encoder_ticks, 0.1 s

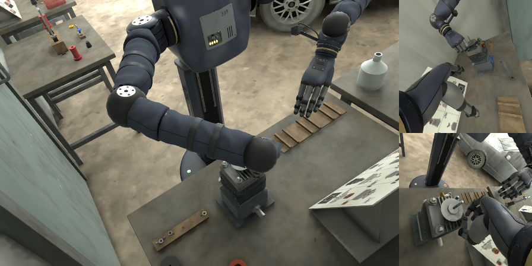R joints 95 35 -106 74 134 -85 -103, 522 -165 206, 1 0 -100, -71 71 -1, 6, tips 19 33 105, 18 62 108, 7 45 70, -10 41 63, -21 40 57. L joints 83 57 -86 126 82 -43 9, 440 75 248, 3 -19 -98, -47 87 -18, 96, tips 15 14 122, 21 -109 123, 4 -109 124, -13 -109 121, -28 -107 100. Torso joints 701. Base. Camera 896 -456 894, -63 25 -74, 52 84 -16
3129,2445,842,2887,3575,1080,880,6,19,33,105,18,62,108,7,45,70,-10,41,63,-21,40,57,2990,2695,1069,3477,2981,1557,2153,96,15,14,122,21,-109,123,4,-109,124,-13,-109,121,-28,-107,100,701,0,0,2048

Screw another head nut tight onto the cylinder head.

3129,2444,842,2887,3575,1081,880,6,11,33,105,26,61,108,7,45,70,-10,41,63,-21,40,57,2990,2695,1069,3477,2981,1557,2153,96,15,15,122,21,-108,123,4,-109,124,-13,-110,121,-28,-107,99,701,0,0,2048
